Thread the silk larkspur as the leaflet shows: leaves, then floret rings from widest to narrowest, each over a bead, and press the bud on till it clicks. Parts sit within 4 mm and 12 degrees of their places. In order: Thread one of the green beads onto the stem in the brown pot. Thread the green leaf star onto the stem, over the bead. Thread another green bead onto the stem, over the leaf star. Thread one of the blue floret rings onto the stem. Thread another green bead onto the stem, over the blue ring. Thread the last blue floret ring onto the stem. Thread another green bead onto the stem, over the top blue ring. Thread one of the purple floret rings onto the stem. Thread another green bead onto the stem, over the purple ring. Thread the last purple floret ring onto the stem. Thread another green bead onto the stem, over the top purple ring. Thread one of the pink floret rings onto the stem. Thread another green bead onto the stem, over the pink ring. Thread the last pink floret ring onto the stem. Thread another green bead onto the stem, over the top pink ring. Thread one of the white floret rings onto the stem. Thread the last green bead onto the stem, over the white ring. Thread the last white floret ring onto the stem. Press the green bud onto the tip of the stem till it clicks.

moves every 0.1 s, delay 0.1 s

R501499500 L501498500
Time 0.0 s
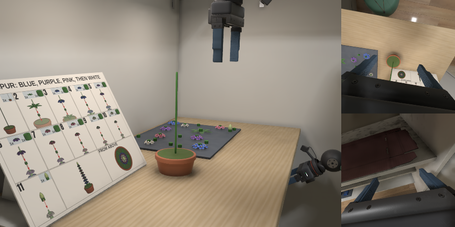C510 R616630575426554540547500588110e764628494 L531504446500600500453500412110e581433333

B496499500
L502499501 B486498500
B473496500
B461494500
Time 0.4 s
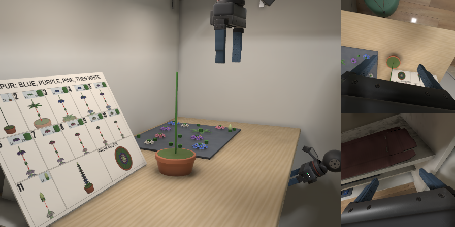C510 R618630574426554540547500588110e766628493 L532504446501600500453500412110e583434332

B451492500
B443491500
B439491500
B438491500
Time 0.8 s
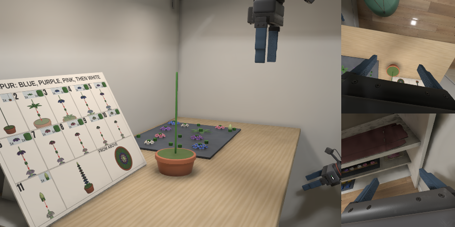C510 R638630567426554540547500588110e786628486 L553504439500600500453500412110e603434325

B440491501
B445491501
B455493500
B465495500
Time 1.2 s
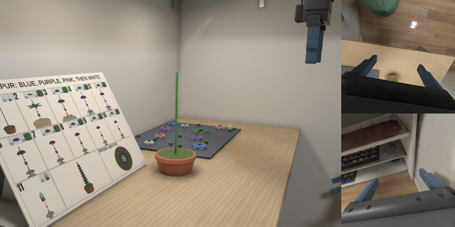C510 R663630558426554540547500588110e809628478 L579503430500600500453500412110e626433317

B478497500
hold
hold
hold
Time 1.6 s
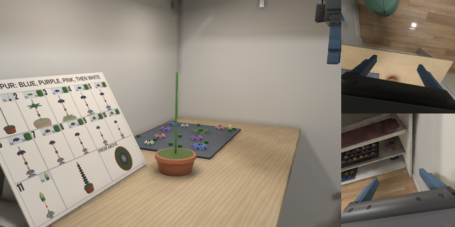C510 R671630556426554540547500588110e818628475 L586504427500600500453500412110e635434314

hold
hold
hold
hold
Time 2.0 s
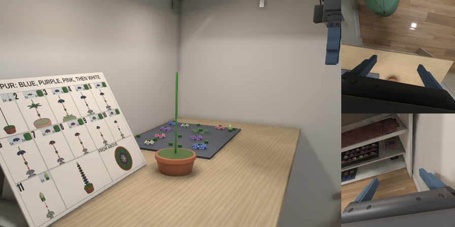C510 R670630556426554540547500588110e818628475 L586504427500600500453500412110e636433313

hold
hold
L502498500
L502498498
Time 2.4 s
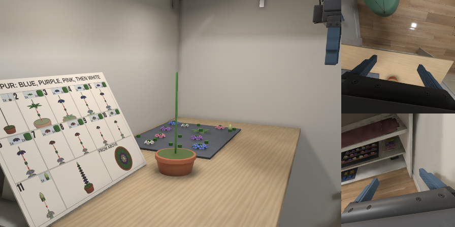C510 R670630556426554540547500588110e818628475 L585504427500600500453500412110e635433313

L500498497500501501500
L499499496501501501500
L498500494501501501500e503506493
L497500492501502501500e504506492
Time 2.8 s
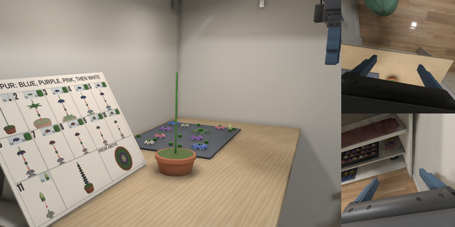C510 R670630556426554540547500588110e818628475 L585504426499600501452501412110e636435312

L497499491501502501500e504507491
L497500490501502501500e504509489
L496501488501503502500e504512488
L496501487502503502500e505514486
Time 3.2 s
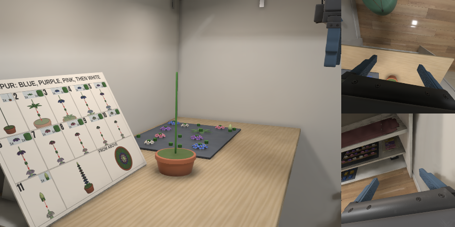C510 R670630556426554540547500588110e818628475 L583505421498600503449501414110e638438308

L495502486502503502500e506515486
L495502485502504502500e506516485
L495503485502505502500e505518485
L495504485502505502500e505519485
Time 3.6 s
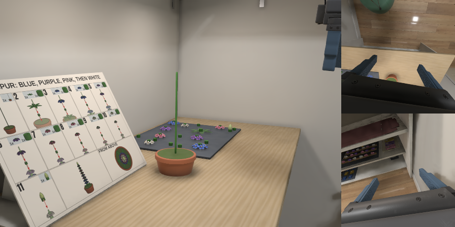C510 R670630556426554540547500588110e818628475 L580506415496600506444503417110e641444302

L495506485502505502500e505521485
L494507485502506503500e504524484
L494508485502506503500e504525484
L495509486502507503500e503527485
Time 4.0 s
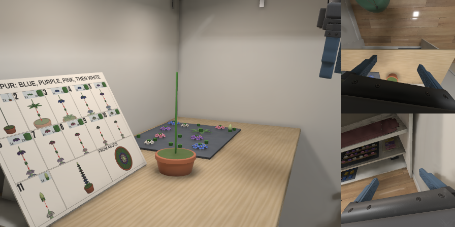C510 R670630556426554540547500588110e818628475 L577509408493599510437504422110e643452295

L495509488502508503500e502528486
L494511490502508503500e501529486
L494512491502509503500
L495513492502509503500
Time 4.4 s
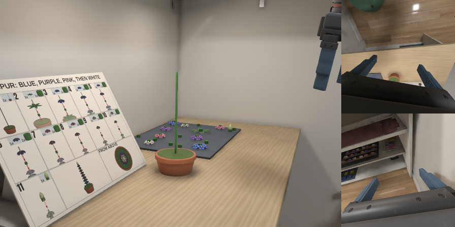C510 R670630556426554540547500588110e818628475 L574515403491598514429503430110e644464289

L495514495502510503500e498534488
L495515497502511504500e495535492
L495515500502511504500e494535493
L495515503502512504500e493533495
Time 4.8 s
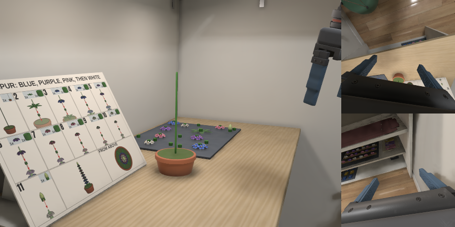C510 R670630556426554540547500588110e818628475 L572521401488597519419502442110e643478284

L494515505501512504500e491534496
L495516508501513505500e490534498
L495515511501514505500e488532501
L495515515501514505500e486530503
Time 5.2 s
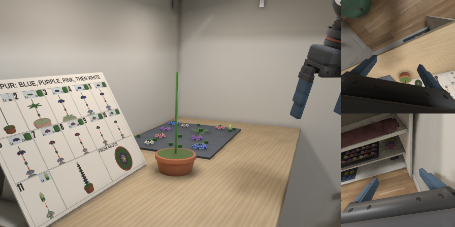C510 R670630556426554540547500588110e818628475 L569529403486596524409498458110e639493283

L495514517501514505500e484530505
L496512519501515506500e483527507
L497511522500516507500
L498511524500516507500
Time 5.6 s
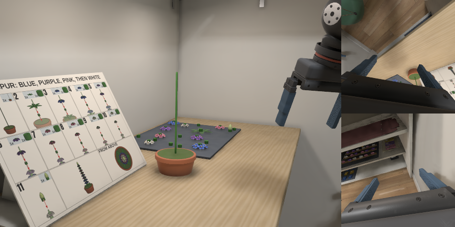C510 R670630556426554540547500588110e818628475 L566535410485595529403491479110e632506285

L498510526500516507500e479523513
L498507527499516507500e478520514
L499506530499516507500e477517516
L500505531499516508500e478514517
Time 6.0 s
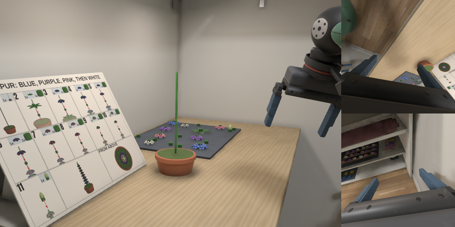C510 R670630556426554540547500588110e818628475 L565539422483593532402481503110e623516291

L500504532498517508500e476512519
L501502532498517508500e477511519
L502500531498516509500e478508521
L503499531498516509500e479506520
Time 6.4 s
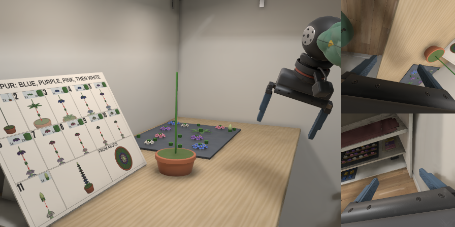C510 R670630556426554540547500588110e818629475 L564542435480592534409470527110e612522300

L503498532498515509500e479503520
L504498532497515509500e478502522
L504497530497515509500e480499522
L505496529496515509500e480497522
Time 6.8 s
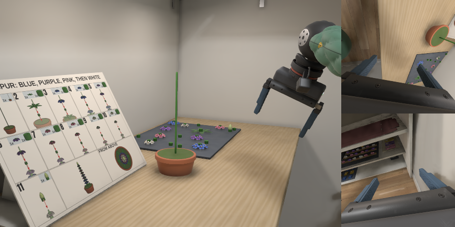C510 R670630556426554540547500588110e818628475 L565542448476591535422461548110e603523309

L505495528496514509500e481496522
L506495527497513508500e483494521
L506494525497512508500e485493518
L506494523497511508500e486494518
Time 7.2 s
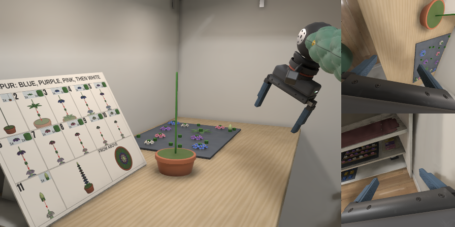C510 R670630556426554540547500588110e818628475 L567540460472589536439455565110e594521319

L506494522496511508500e486493518
L505495520496511508500e488492516
L505495519496510507500e489491515
Re498502500 L506494518497509507500e490493515
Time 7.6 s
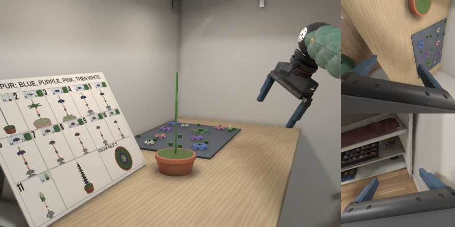C510 R670630556426554540547500588110e818628475 L568539469468588535456453576110e588518327

L506494516497508507500e491492513
L505496514497507506500e492493513
L504494513497507505500e493493510
L505496511497506504500e493494510
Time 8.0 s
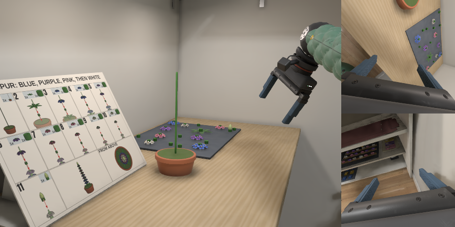C510 R670630556426554540547500588110e818628475 L570537476464586535469453583110e584514333

L504497509498505504500e495495508
L504496508499504504500e497495507
L503496506499503503500
L503497505499503502500
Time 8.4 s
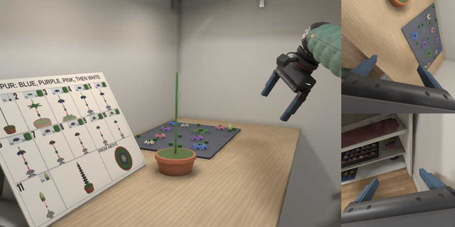C510 R670630556426554540547500588110e818628475 L571536479462585535478454586110e582511337

L502497503499502501500
hold
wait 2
L502498501
L503497501
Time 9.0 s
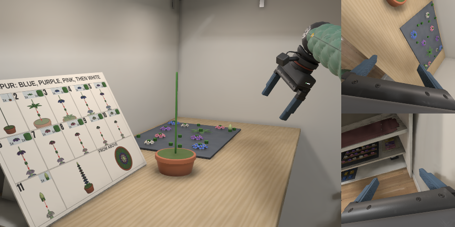C510 R670630556426554540547500588110e818628475 L572536480461585535480455587110e581511338

L503497501
hold
hold
L495502508498502504500
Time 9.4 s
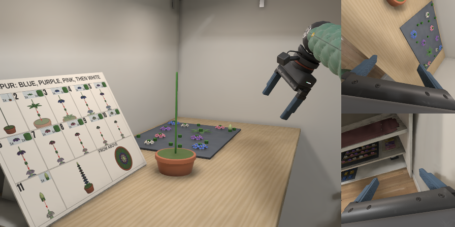C510 R670630556426554540547500588110e818628475 L572536480461585535480455587110e581511339

L487507516495504507500
L479513526492505510500
L473516530491506512500e484502536
L471517533490507513500e484501539
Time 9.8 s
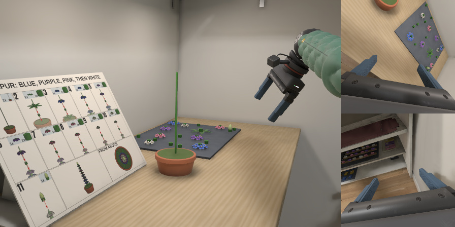C510 R670630556426554540547500588110e818628475 L565540488454584531490461592110e577511346

L470516533489507513460e485500540
L471516532488507511460e487500540
L471515532488508510460e488500540
L471517532488509509460e490502537
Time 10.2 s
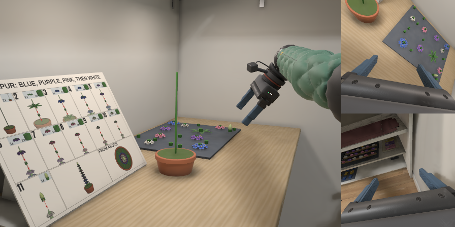C510 R670630556426554540547500588110e818628474 L552548502444580523506477597096e571511363

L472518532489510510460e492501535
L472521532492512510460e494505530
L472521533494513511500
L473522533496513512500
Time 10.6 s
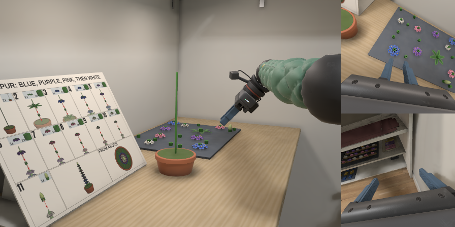C510 R670630556426554540547500588110e818628474 L541555514438576520521491597027e567511378

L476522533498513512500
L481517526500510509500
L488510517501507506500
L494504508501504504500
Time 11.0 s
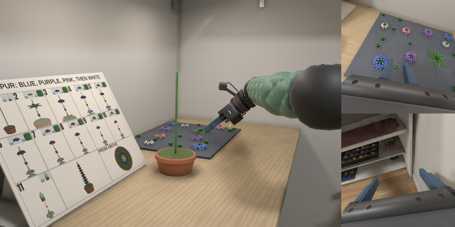C510 R670630556426554540547500588110e818628474 L529565528431566529539500592028e566516386

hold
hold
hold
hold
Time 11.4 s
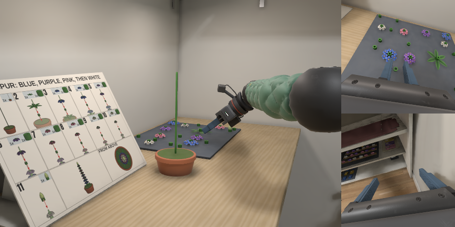C510 R670630556426554540547500588110e818628474 L528566529430564531541501591028e566517387

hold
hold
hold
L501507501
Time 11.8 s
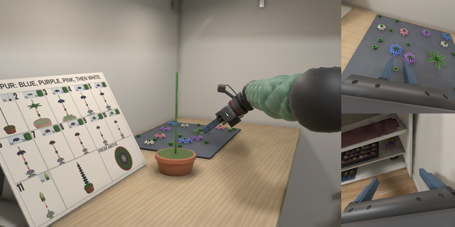C510 R670630556426554540547500588110e818628474 L528566529430564531541500591028e566517387

L500516501
L500520500
L501518500
L502512500
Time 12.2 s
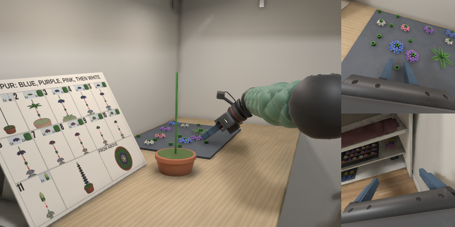C510 R670630556426554540547500588110e818628474 L528573529430564531541500591028e566520387

L502504501
hold
L501498500500500500482
hold
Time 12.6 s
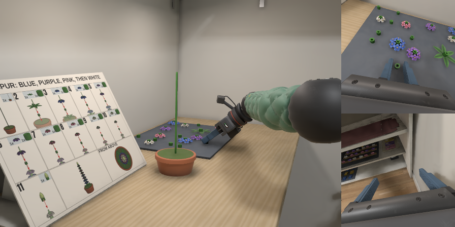C510 R670630556426554540547500588110e818628474 L528575529430564531541500591028e566522388

hold
hold
L501497501
L502489501
L502478500e499487501
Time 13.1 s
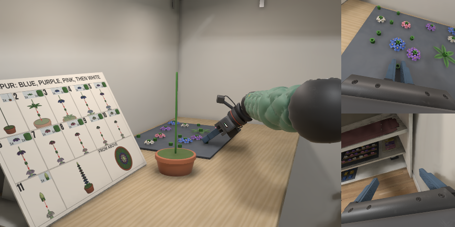C510 R670630556426554540547500588110e818628474 L528575529430564531541500591013e566522387

Re498501501 L501465496500498500500
L500456491500496500500
L498452482500495500500
L496457472500495500500
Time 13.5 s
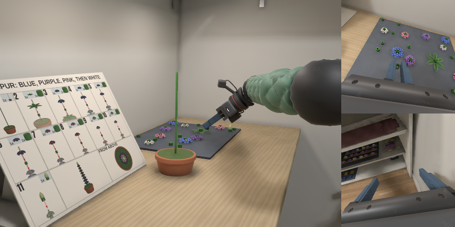C510 R670630556426554540547500588110e819628474 L528560526429564529538500593013e566514386

L495460465500495500500
L495462461500494500500
L496464460500494500500
L496465461500494500500
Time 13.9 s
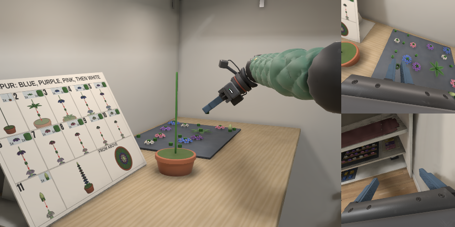C510 R670630556426554540547500588110e819628474 L526543511427564524531500595013e568507374

L495466460499494500500
L495466459499494500500
L495466460500495500500
L495465459500495500500
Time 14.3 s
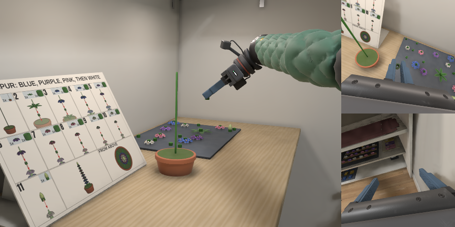C510 R670630556426554540547500588110e819628474 L523529494425564517523500597013e572501361

L495465459500494500500e512487472
L494465460500494500500
L491465460500494500500
L487467461499494500500
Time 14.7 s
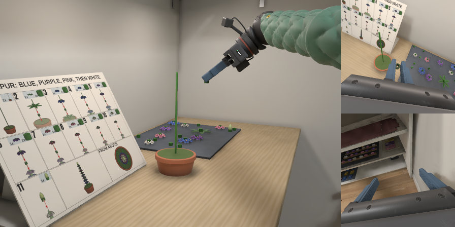C510 R670630556426554540547500588110e819628475 L520515476424564512515499599013e577496348

L479472469
L473477477500498500500
L474486488
L480495497500499501500
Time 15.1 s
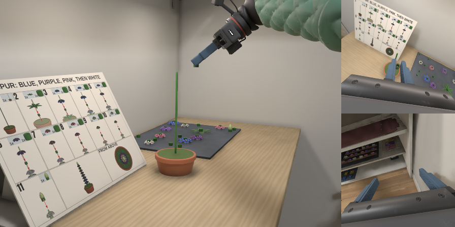C510 R670630556426554540547500588110e819628475 L511505463424565508510500600013e581494340

L490499501
L498498501e500497501
Le501496499
hold
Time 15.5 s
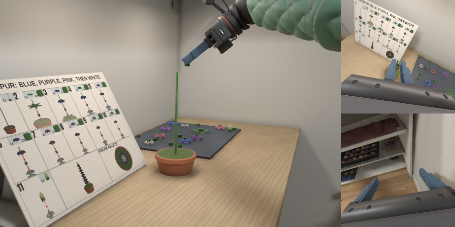C510 R670630556426554540547500588110e819628475 L506505463424564507509500600013e581494341

hold
L494499502
L487499503
L484501504
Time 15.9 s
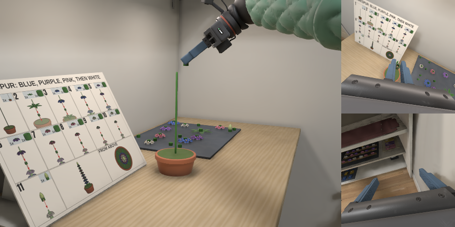C510 R670630556426554540547500588110e818628475 L504505464424564507509500600013e581493341

L487504503
L493506502
L499507500
L502507500
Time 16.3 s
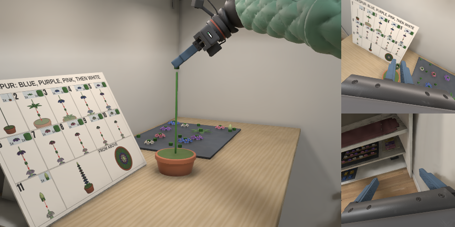C510 R670630556426554540547500588110e818628475 L499507464424564507509500600013e580494343

L502508500
L501511501
L501517501
L501525500
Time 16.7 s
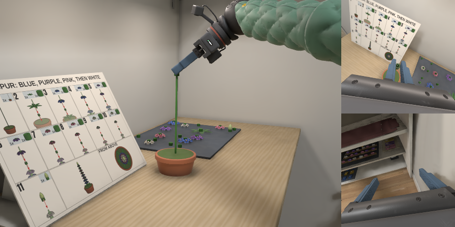C510 R670630556426554540547500588110e819628475 L499512464424564507509500600013e580496343

L501531500
L501533501
L502536501
L501536500e500512498
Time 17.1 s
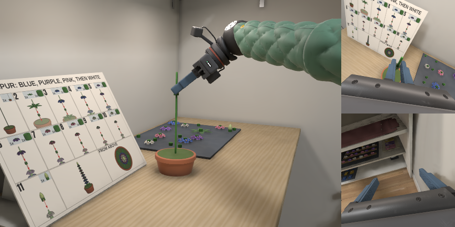C510 R670630556426554540547500588110e818628475 L499526464424564507509500600013e580501342

L501537500
L501535500
L502536501
L501536500
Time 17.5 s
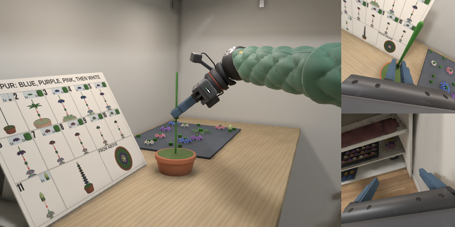C510 R670630556426554540547500588110e819628475 L499542464424564507509500600013e580507341

L501535500
L501534500
L501530500e499510502
L502525500
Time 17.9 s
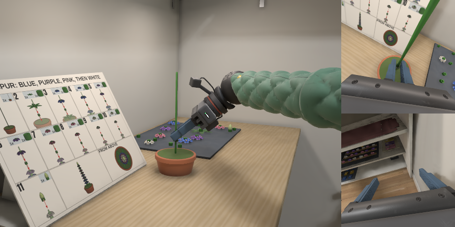C510 R670630556426554540547500588110e819628475 L499558464424564507509500600013e580513341

L502516501
L501508501
L501502500500500500515
L501499500
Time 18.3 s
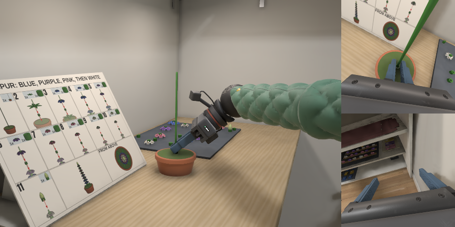C510 R670630556426554540547500588110e819628475 L499565464424564507509500600013e579515342

hold
hold
hold
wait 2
L509493500
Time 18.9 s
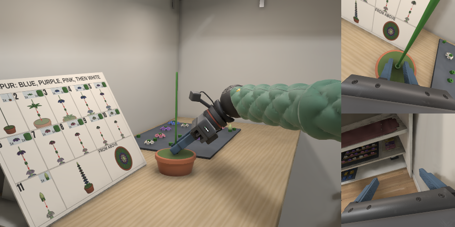C510 R670630556426554540547500588110e819628475 L499565464424564507509500600028e579515342

L519487499
L530480498500501500500
L535478502
L532481518500503500500
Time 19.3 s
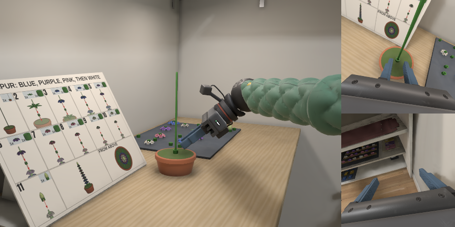C510 R670630556426554540547500588110e819628475 L508559464424564508510500600028e581514339

L526487536499505500500e488495522
L518494548499507500500e484495534
L511498551500507500503
L508499553500506500500
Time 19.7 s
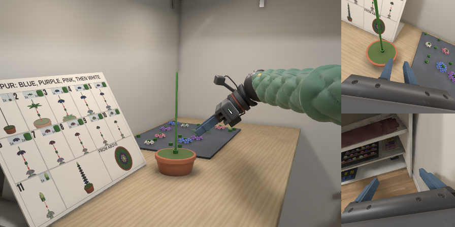C510 R670630556426554540547500588110e818628475 L517555479424564513518500598028e577512346

L508500553500506500500
L508500554500507500500
L508500553500507500500e487500542
L507499552501507500500
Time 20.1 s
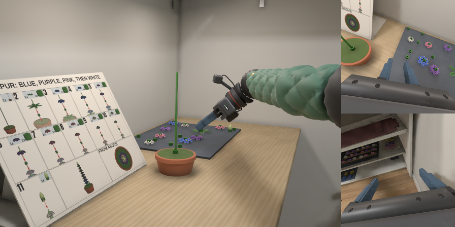C510 R670630556426554540547500588110e818628474 L520556502426565520527500596031e571513364

L507499553501507500500
L508500553500507500500
L507500552500507501500
L507500553500507501500
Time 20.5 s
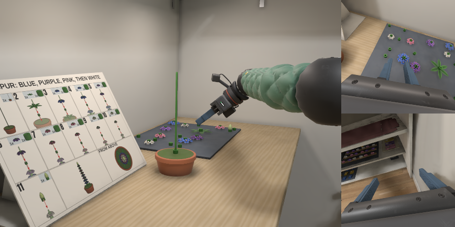C510 R670630556426554540547500588110e818628474 L522557524429565528536500593031e567513382

L508500553500507500500e496500546
Re498501501 L508499552500506500500
L507499553501506501500
L507501553501507500500
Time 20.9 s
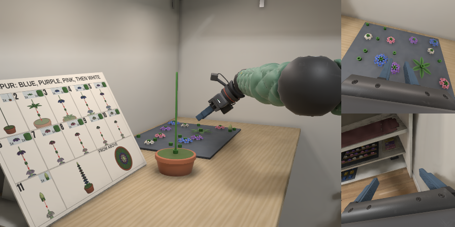C510 R670630556426554540547500588110e818629474 L525557547432564534545500589031e565512400

L507505551500507500500
L507508548500506501500
L507512542500505501500
L505515528
